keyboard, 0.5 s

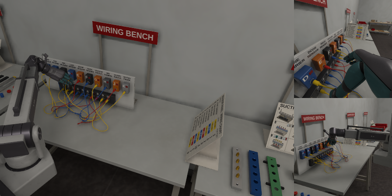R -509 806 1303, 19 82 54, 95 0 -32, 93, tips 15 -10 122, 21 103 119, 4 105 123, -13 106 120, -29 101 98. Base. Camera 1047, 4 58 81, 100 -6 0

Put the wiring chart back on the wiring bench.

B 25 -134 0.1
